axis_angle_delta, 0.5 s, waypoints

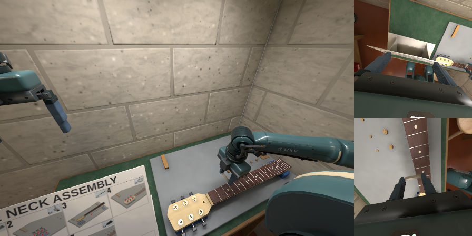R 302 -331 111, 1 1 -100, -100 1 -1, 42. L 414 184 413, 0 0 -100, 0 -100 0, 110. Base. Head -22 32. Camera 112 -33 575, 79 -32 -53, -37 -93 0

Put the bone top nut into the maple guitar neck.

right position: -2.7 8.8 -1.4; rotation: 0.90 0.44 -0.02 0.6; gripper: 3.2
left position: 0.0 0.0 0.0
base: 0.0 0.0 0.0
